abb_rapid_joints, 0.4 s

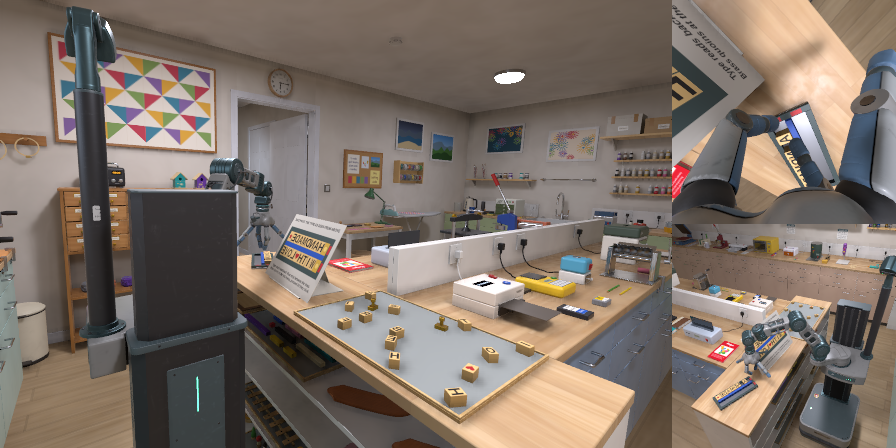R joints 49 2 27 84 0 69 -48, 438 -466 114, 0 -1 -100, 100 -7 0, 26, tips 0 -22 158, 124 0 139, 0 23 157, -124 0 139. Torso joints 575. Base. Camera -967 186 417, 79 -60 -13, -60 -80 3
MoveAbsJ [49.1,2.4,27.2,83.5,0.4,69.0,-48.0], vmax, fine, tool0;
g_MoveTo 26.2;
Set_thumb [0.0,-22.1,157.7];
Set_index [123.5,0.0,138.6];
Set_middle [0.0,23.2,157.2];
Set_ring [-123.5,0.0,138.6];
Set_torso [575.1];
Set_base [0.0,0.0,0.0];

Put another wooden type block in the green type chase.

MoveAbsJ [55.1,-2.4,2.4,108.9,0.1,68.6,-72.0], vmax, fine, tool0;
g_MoveTo 25.7;
Set_thumb [0.0,-21.8,157.7];
Set_index [124.1,0.0,138.4];
Set_middle [0.0,23.0,157.2];
Set_ring [-124.0,0.0,138.4];
Set_base [0.2,0.0,0.0];
